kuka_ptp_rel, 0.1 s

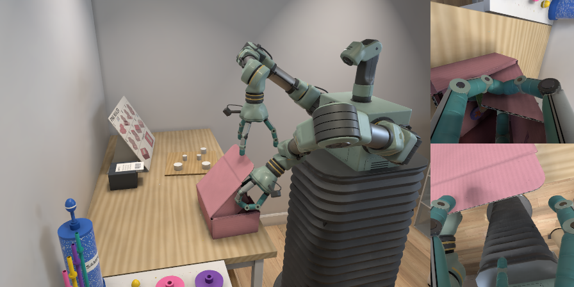R joints 127 15 -103 101 -86 99 4, 416 -17 259, 0 -1 -100, -71 -71 1, 142, tips 0 -79 147, 68 39 147, -68 40 146. L joints 116 25 -129 135 -164 87 130, 510 123 115, 72 -1 -70, 59 53 61, 0, tips 0 7 132, 5 -1 132, -10 -5 133. Torso joints 305. Base. Camera 781 949 677, -22 -90 -38, -97 23 -1

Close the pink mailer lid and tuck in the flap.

R: PTP_REL {A1 -0.69, A2 -0.63, A3 0.46, A4 0.42, A5 -0.14, A6 -0.91, A7 0.78}
L: GRIP(13.1)
